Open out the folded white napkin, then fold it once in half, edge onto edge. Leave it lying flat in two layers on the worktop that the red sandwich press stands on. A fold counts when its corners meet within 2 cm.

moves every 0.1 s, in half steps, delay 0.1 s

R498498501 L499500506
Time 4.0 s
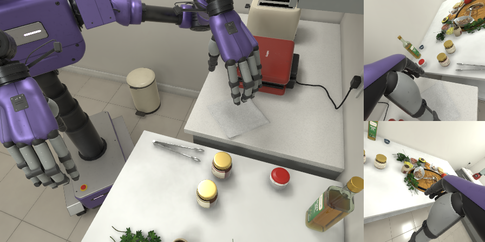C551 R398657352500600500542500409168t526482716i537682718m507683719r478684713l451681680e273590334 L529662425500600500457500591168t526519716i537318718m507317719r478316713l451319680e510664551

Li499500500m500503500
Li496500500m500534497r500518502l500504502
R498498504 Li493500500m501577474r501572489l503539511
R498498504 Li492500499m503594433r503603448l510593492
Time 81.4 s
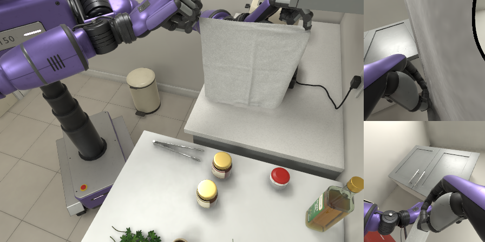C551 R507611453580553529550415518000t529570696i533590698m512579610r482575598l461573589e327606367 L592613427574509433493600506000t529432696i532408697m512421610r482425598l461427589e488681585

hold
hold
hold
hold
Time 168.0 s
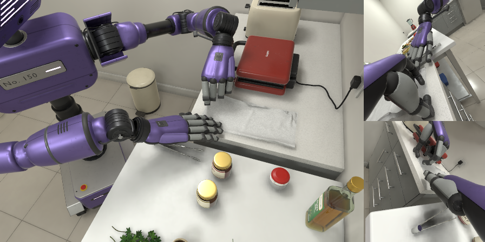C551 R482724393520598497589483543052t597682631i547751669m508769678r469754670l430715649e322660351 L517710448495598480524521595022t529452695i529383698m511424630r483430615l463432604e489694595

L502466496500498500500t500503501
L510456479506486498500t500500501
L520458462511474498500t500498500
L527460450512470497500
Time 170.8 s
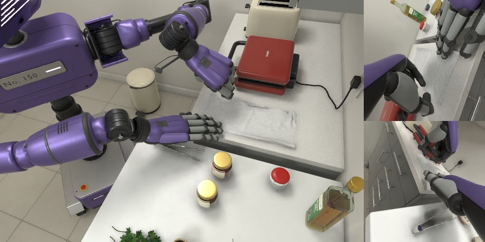C551 R482724393520598497589483543052t597682631i547751669m508769678r469754670l430715649e322660351 L529702451533590529428504569011t530444696i530391698m511424629r483430615l463432604e510666569

L507520517516472492500
L505512511512482497500e525468433
hold
hold
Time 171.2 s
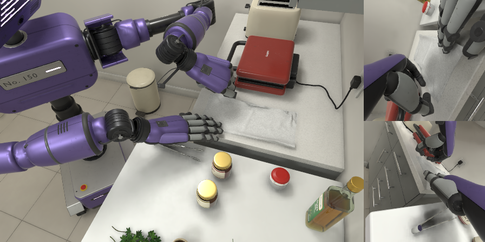C551 R482725393520598497589483543052t597682631i547751669m508769678r469754670l430715649e322660351 L531705455531585543416504554011t530444696i530391698m511424629r483430615l463432604e514662559

hold
hold
hold
L498498501
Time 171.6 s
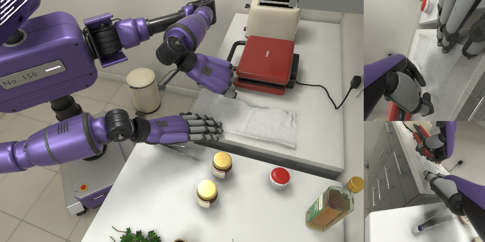C551 R482725393520598497589483543052t597682631i547751669m508769678r469754670l430715649e322660351 L530705455531584544416503555011t530444696i530391698m511424629r483430615l463432604e515661558

L500510500
L501524502
L499524503
L499516503
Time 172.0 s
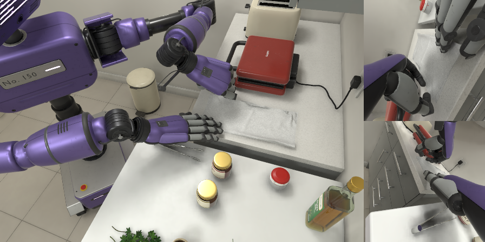C551 R482724393520598497589483543052t597682631i547751669m508769678r469754670l430715649e322659351 L531708455531584544416502555011t530444696i530391698m511424629r483430615l463432604e514661558

hold
Li499501500
L499502503
Lt501500500i500501500
Lt501505500i500496500
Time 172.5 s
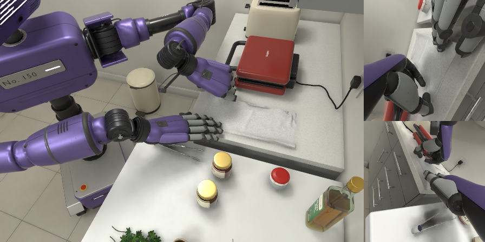C551 R482724393520598497589483543052t597682631i547751669m508769678r469754670l430715649e322659351 L531710454531584544416503555011t529444696i530391698m511424629r483430615l463432604e514661559

L498500504t500511500i499491499
L494500506t500511500i498490499
L492500506t501510500
L492500506t501506502i500501500
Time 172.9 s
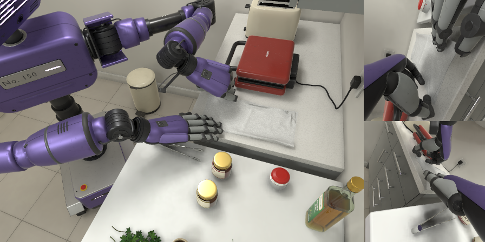C551 R482724393520598497589483543052t597682631i547751669m508769678r469754670l430715649e322659351 L530710455531584544416503555026t528454695i529381697m511423630r483430615l463432604e514662559

L494500506t501498501i501507499m500500498r500500498l500500498
L494500506t501490500i502512497m500501494r500500495l501500495
Lt501486498i502514495r500500495l501499495
Lt500501500i499496501m499500503r500500502l500500502
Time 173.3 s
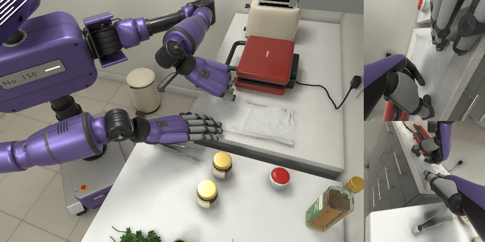C551 R482724393520598497589483543052t597682631i547751669m508769678r469754670l430715649e322659351 L529710455531584544416503555016t528449695i530390695m511424625r483430612l463431601e514662559

Lt500506501i498491503m500500504l500500503
Lt500510502m500500504
Lt501506501m500500502l501500501
Lt501505501
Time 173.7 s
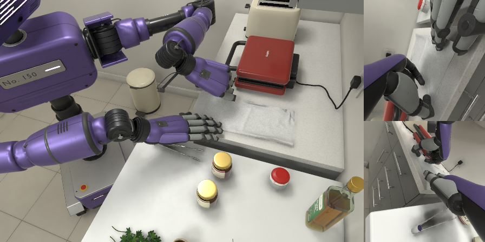C551 R482724393520598497589483543052t597682631i547751669m508769678r469754670l430715649e322659351 L529710455531584544416503555022t528452695i529384697m511424629r483430615l463431603e514662559

hold
Lt502502501
L499498503
L499488503
L499476503t502500501
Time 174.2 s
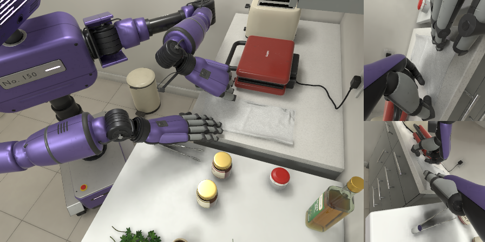C551 R482725393520598497589483543052t597682631i547751669m508769678r469754670l430715649e322659351 L529709456531584544416502555025t530455696i529383698m511424630r483430615l463431604e514661559

L496466501499502498500t500499500
L492460498496506501500t499497500
L488456496493512504500
L483452492488518508500
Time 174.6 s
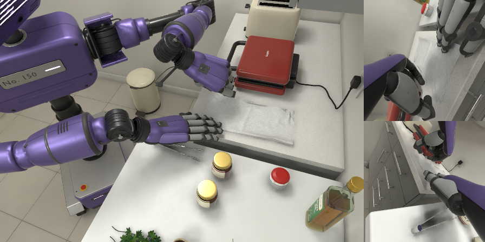C551 R482724393520598497589483543052t597682631i547751669m508769678r469754670l430715649e322659351 L528703455532585541418503558024t529454696i529383698m511424630r483430615l463431604e514661559

L479450490484522508500
L477450491484522508500
L483462492486518507500
L491482497
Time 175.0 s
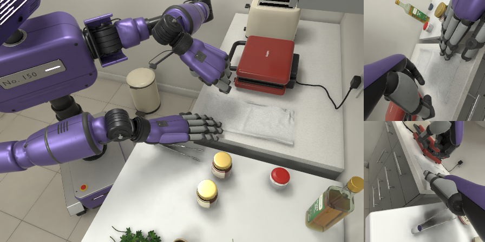C551 R482724393520598497589483543052t597682631i547751669m508769678r469754670l430715649e322659351 L524693452533590528428505570023t529453696i529383698m511424630r483430615l463431604e511663567

L498496501
hold
hold
hold
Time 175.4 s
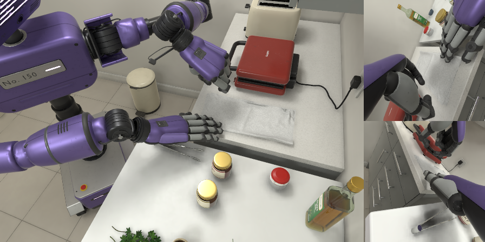C551 R482724393520598497589483543052t597682631i547751669m508769678r469754670l430715649e322659351 L523692451532591525430506571023t529453696i529383698m511424630r483430615l463431604e510664569

Re506516506 L501510504495510503500e495518511
L503522508490520507500
L506528513484526508500
L505528514481526508500
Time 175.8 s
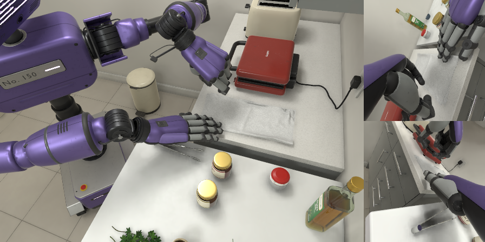C551 R482724394520598497589483543052t597682631i547751669m508769678r469754670l430715649e322659351 L524696451531593517438506578023t529453696i529383698m511424630r483430615l463431604e505672579

L502526511481526508500
L505526511481524508500
L506526513481524508500
L505524511481522508500e454546543
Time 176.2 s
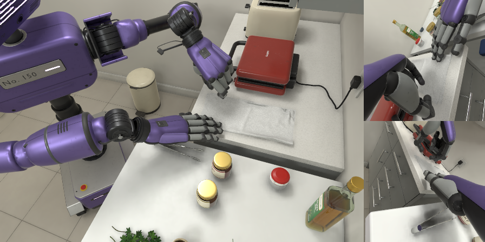C551 R482724393520598496589483543052t597682631i547751669m508769678r469754670l430715649e322659351 L525702452528596504452511587023t529453696i529383698m511424630r483430615l463431604e495681591

L503514508486512505500
hold
hold
hold
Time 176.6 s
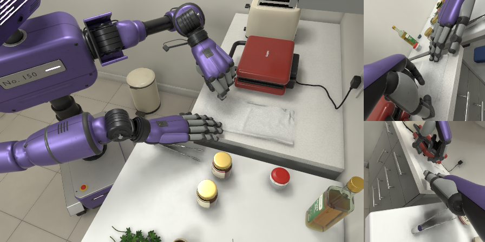C551 R482724393520598496589483543052t597682631i547751669m508769678r469754670l430715649e322659351 L525705452525597495459516590023t529453696i529383698m511424630r483430615l463431604e487689599

hold
L501510504
L501522509
L501522509
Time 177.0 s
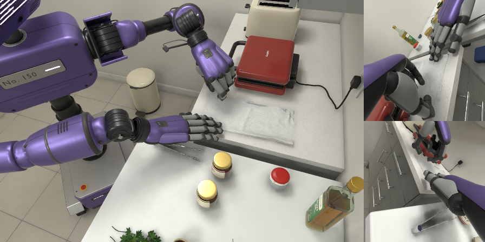C551 R482724393520598497589483543052t597682631i547751669m508769678r469754670l430715649e322659351 L525706452526597495458516589023t529453696i529383698m511424630r483430615l463431604e486689599

L499514506
L498506501
L498504501
L499502503
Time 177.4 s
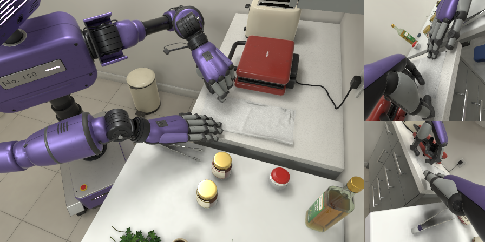C551 R482724393520598497589483543052t597682631i547751669m508769678r469754670l430715649e322659351 L526710453526597495458516589022t529452696i529383698m511424630r483430615l463431604e484690601

hold
L497500502
L493500504
L492500506e518494483
L492500506
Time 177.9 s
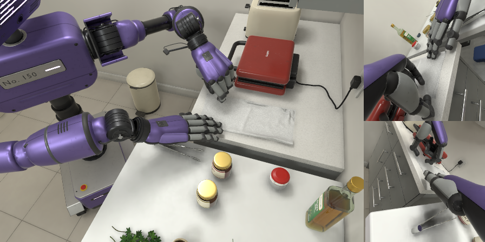C551 R482724393520598497589483543052t597682631i547751669m508769678r469754670l430715649e322659351 L525710453525597495458516589022t529452696i529383698m511424630r483430615l463431604e484690602

L491500504t500501500
L491500504
L491500504t501502500
L493500504
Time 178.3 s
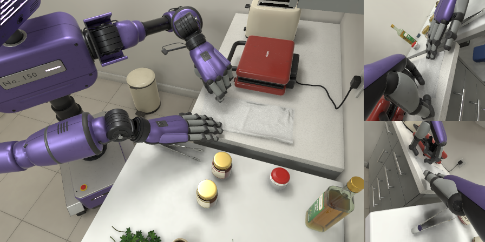C551 R482724393520598497589483543052t597682631i547751669m508769678r469754670l430715649e322659351 L523710454526597495458516589021t529451695i529383698m511424630r483430615l463431604e483691602

hold
Lt501502501
Lt500502501
hold
hold
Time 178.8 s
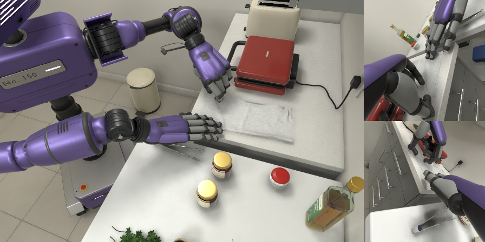C551 R482724393520598497589483543052t597682631i547751669m508769678r469754670l430715649e322659351 L522710454525597495458516589022t529452695i529383698m511424630r483430615l463431604e483691602

L497500499t500503501
L495498496t500503502
L494498494
L495498496
Lt501501501
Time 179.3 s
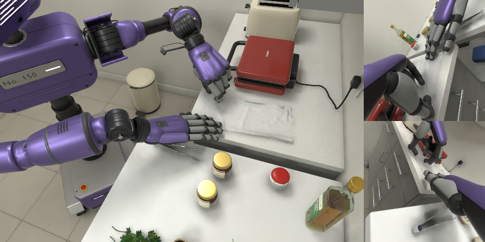C551 R482724393520598496589483543052t597682631i547751669m508769678r469754670l430715649e322659351 L522710453525597495458516589023t528453696i529383698m511424630r483430615l463431604e484691601

hold
L498492501t502500501
L498482501
L502468499t501499500
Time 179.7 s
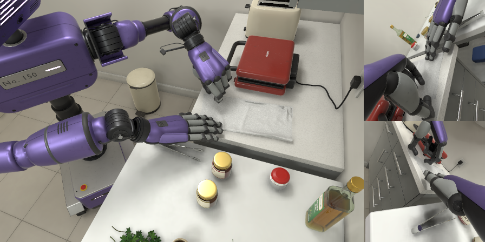C551 R482724393520598497589483543052t597682631i547751669m508769678r469754670l430715649e322659351 L522709453525597495458516589024t529454697i529383698m511424630r483430615l463431604e485690601

L506458498t499499499e539476464
L512454497
L516456494t499499499
L508472497
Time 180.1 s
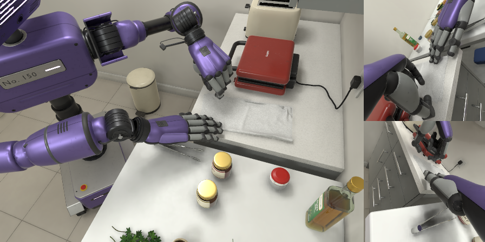C551 R482724393520598496589483543052t597682631i547751669m508769679r469754670l430715649e322659351 L523701452526596494458516589023t529453696i529383698m511424630r483430615l463431604e488689598

L502488499
hold
hold
hold
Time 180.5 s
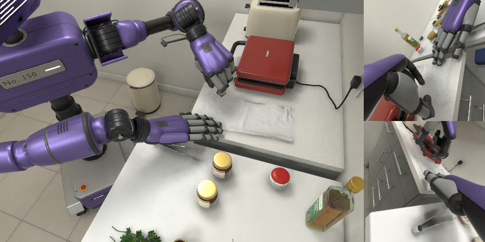C551 R482724393520598497589483543052t597682631i547751669m508769679r469754670l430715649e322659351 L524698451525597495458516589022t529452696i529383698m511424630r483430615l463431604e490687596

hold
L499498503
L501498504
hold
L499498503
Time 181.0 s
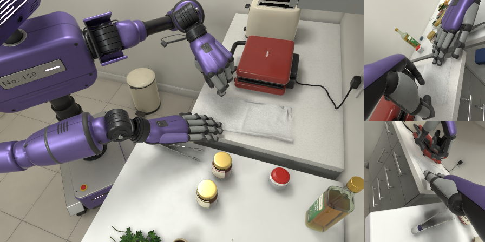C551 R482724393520598497589483543052t597682631i547751669m508769678r469754670l430715649e322659351 L524698451526597495458516589022t529452696i529383698m511424630r483430615l463431604e490687596

hold
hold
L533486480502498499500
R498496504 L566474458503494501500e565444432
R498484501 L581470445504490502500
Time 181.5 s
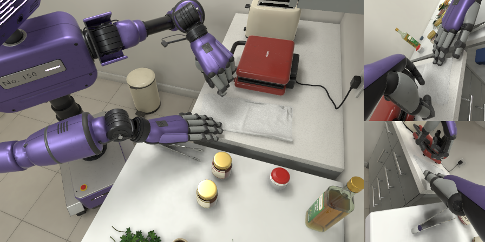C551 R482724394520598496589483543052t597682631i547751669m508769679r469754670l430715649e322659351 L527697450526596495458516589022t529453696i529383698m511424630r483430615l463431604e491685595

R498472501 L581470448504490499500
R496460505 L580472454502492496500
R493462512 L584478456499494496500
R487470528501500502500 L590490461
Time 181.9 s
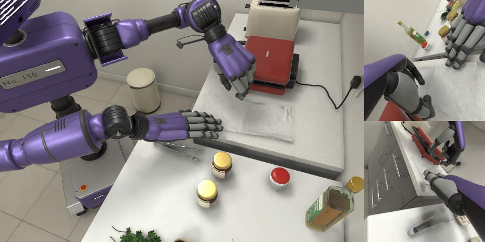C551 R482719394521598497588483543052t597682631i547751669m508768679r469754670l430715649e322657351 L544692439523597501452510587022t529452696i529383698m511424630r483430615l463431604e504673580

R479474551503500505500e503494505 L593496466496498493500
R472476565503498505500e503488505 L591498470
R470478571503498505500 L591498470
R470488571504498507500 L594502471
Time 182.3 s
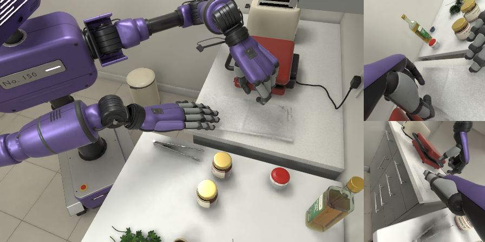C551 R477713405519598499589483543052t597682631i547751669m508768679r469754670l430715649e321650350 L566691429522597502451509587022t529452696i529383698m511424630r483430615l463431604e510665569

R475492570504498507500 L594504471
R485498571 L590506476
R493504572e525510522 L583510480
R499512573501498504500e528510527 L578516486
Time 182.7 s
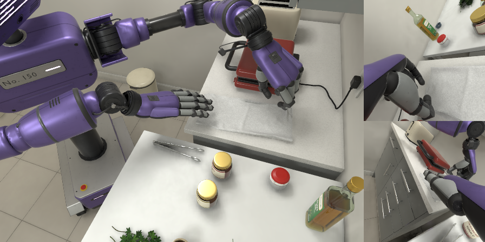C551 R473712420517598501589484542052t597682631i547751669m508768679r469754670l430715649e323648353 L586692423522598502451509587022t529452696i529383698m511424630r483430615l463431604e514661560

R502514571e528514527 L573522490
R501512569e523514523 L570524494
R501510569e523514523 L564522495
R499510570e523514523 L539510498
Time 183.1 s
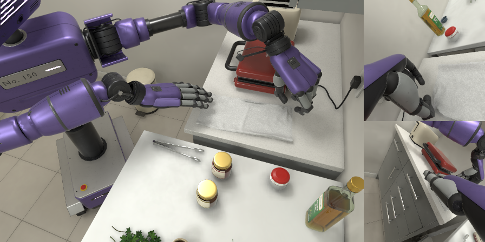C551 R474715433515599501589486543052t597682631i547751669m508768679r469754670l430715649e328647358 L600697420522597502451510587022t529452696i529383698m511424630r483430615l463431604e515659555

R499512566e518514519
R497506543 L499496503
R498498516
hold
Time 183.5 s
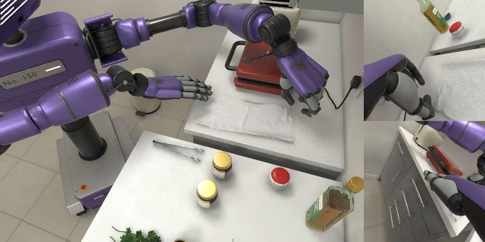C551 R474718446515599501589486543052t597682631i547751669m508768679r469754670l430715649e333645364 L605698419525597500451512586022t529452696i529383698m511424630r483430615l463431604e516659555

hold
R503508501 L504516509
R507516503 L506530516
R507522503 L508540516500500500500
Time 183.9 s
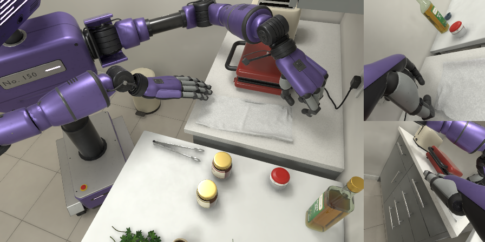C551 R474718445516599502589485543052t597682631i547751669m508768679r469754670l430715649e333646364 L605699420525597501451512586022t529452696i529383698m511424630r483430615l463431604e515659555

R503520501e500544493 L509536513
R498514501e499546491 L503526508
R498510501e496536491 L498516504
R498508504e494524492 L498514504
